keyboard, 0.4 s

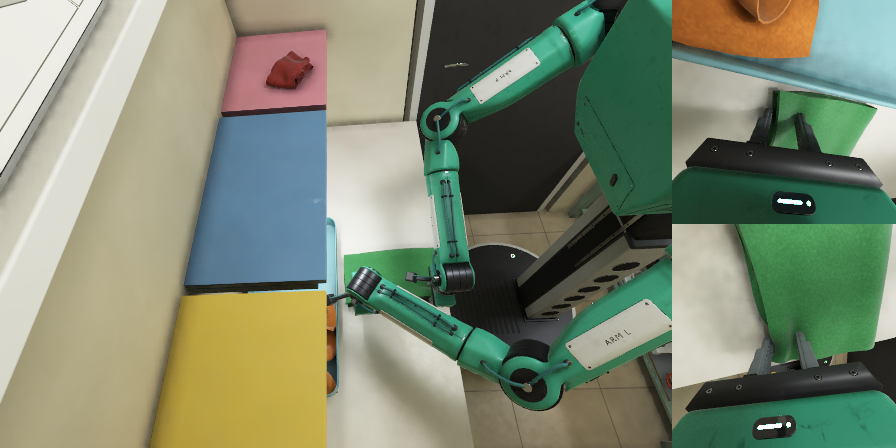R 203 1007 341, -8 98 17, -3 -17 98, 34. L -11 1007 325, -8 98 17, -8 -18 98, 34. Base. Camera 1027, -7 86 50, 100 8 0

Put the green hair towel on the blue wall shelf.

R> a1 w6 x11 L> w6 x11
